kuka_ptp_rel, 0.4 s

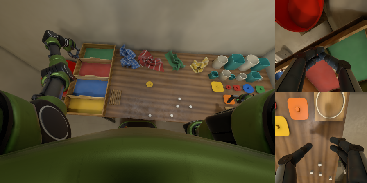R joints 75 7 110 40 -102 118, 257 -611 127, 0 0 -100, -100 -2 0, 45, tips 0 -32 146, 12 30 147, -12 30 147. L joints 30 48 38 36 -72 103, 693 503 91, 0 5 -100, 78 -63 -3, 0, tips 0 2 143, 12 0 145, -12 -1 144. Torso joints 657. Base. Head 0 69. Camera 86 -2 837, 36 0 -93, 0 -100 0

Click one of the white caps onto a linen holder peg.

R: PTP_REL {A1 -0.20, A2 0.01, A3 0.04, A4 -0.13, A5 0.05, A6 0.15}
R: GRIP(45.1)
L: PTP_REL {A1 -0.02, A2 0.85, A3 -2.32, A4 0.29, A5 1.14, A6 -0.88}
L: GRIP(0.4)
